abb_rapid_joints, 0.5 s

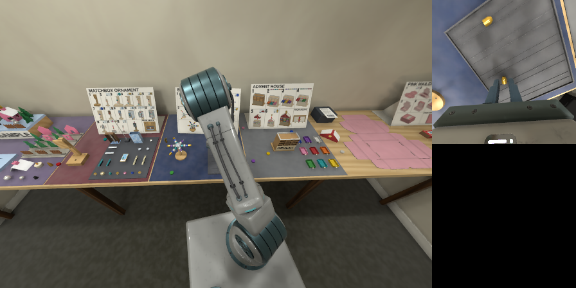R joints -27 35 -29 120 32 33 9, 491 22 42, 0 0 -100, -56 -83 0, 20. Torso joints 505. Base. Camera 0 134 713, 65 -14 -75, -21 -98 0
MoveAbsJ [-26.8,35.5,-29.0,119.8,31.5,32.5,9.2], vmax, fine, tool0;
g_MoveTo 19.6;
Set_torso [505.3];
Set_base [0.0,0.0,0.0];

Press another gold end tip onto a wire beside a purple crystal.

MoveAbsJ [-25.8,38.1,-27.6,119.8,34.5,30.2,6.6], vmax, fine, tool0;
Set_torso [504.3];
Set_base [-0.1,0.0,0.0];
